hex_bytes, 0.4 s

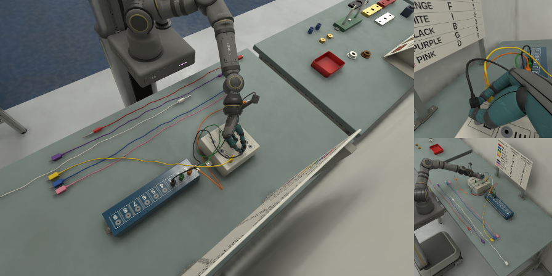R 179 643 322, 56 59 -58, -71 -2 -71, 1, tips 14 29 104, 14 49 105, 5 38 52. Base. Camera 747, 8 87 48, 100 -10 0

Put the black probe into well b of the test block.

7B47F8854800800800FFF8128567C680F7AC7CC800800800800800800
